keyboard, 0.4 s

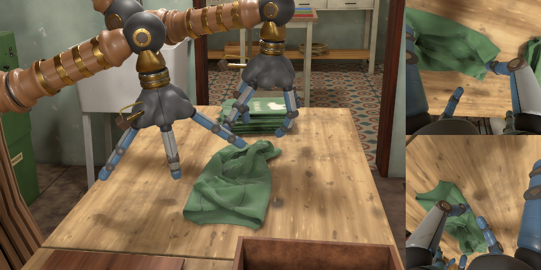R -74 421 986, 15 99 3, -16 -1 99, 29, tips 0 -24 179, 146 0 157, 0 24 179, -146 0 157. L 134 404 1196, -10 99 8, -71 -13 69, 82, tips 0 51 179, 146 0 157, 0 -51 179, -146 0 157. Camera 500, -1 34 94, 100 3 0

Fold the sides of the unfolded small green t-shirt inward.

R> a6 r29 s8 l3 z5 thumb 0 -1 0 middle 0 1 0 L> a1 f10 s6 i1 q1 j1 x2 thumb 0 -1 0 middle 0 1 -1
